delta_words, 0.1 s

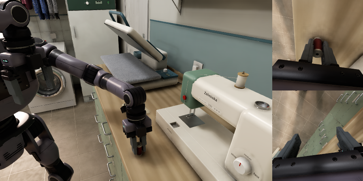R -299 229 441, 0 100 0, 41 0 91, 94. L 3 485 460, 5 99 -15, 93 1 37, 24. Camera 511, -1 46 89, 100 1 0

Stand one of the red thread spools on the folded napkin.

L up 7 away 7 close 5
